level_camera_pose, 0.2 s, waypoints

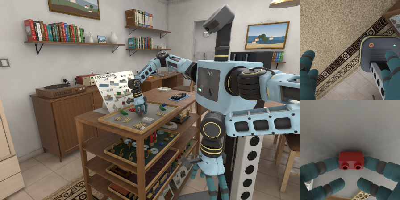R -50 411 1072, 26 97 -5, 19 0 98, 27, tips 19 -20 109, 19 24 109, -19 18 108, -19 -16 107. L 175 422 436, 0 100 0, -20 0 98, 112, tips 19 66 131, 19 -66 131, -19 -66 131, -19 66 131. Base. Camera 421, 0 27 96, 100 2 0
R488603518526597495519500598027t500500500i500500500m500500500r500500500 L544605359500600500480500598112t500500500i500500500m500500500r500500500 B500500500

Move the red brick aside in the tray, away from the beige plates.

R487604518526596495519500598028t500499500i500501500r500499500
